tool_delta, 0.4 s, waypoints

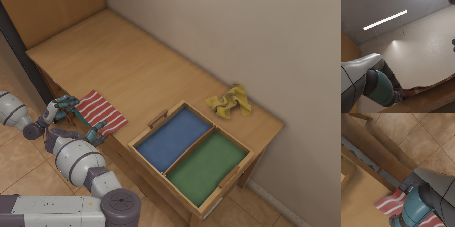R -321 1077 696, 56 17 81, -12 98 -12, 49, tips 21 23 153, 29 91 154, 6 93 154. L -492 1094 861, 83 17 54, -12 98 -12, 0, tips 18 -46 154, 25 -66 155, 5 -63 155. Base. Camera 1114, -1 81 59, 100 1 0

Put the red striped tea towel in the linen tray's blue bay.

R503506501500500500488t501513498i500494499m500496499 L500501501t506472490i503521492m501509495 B500500500
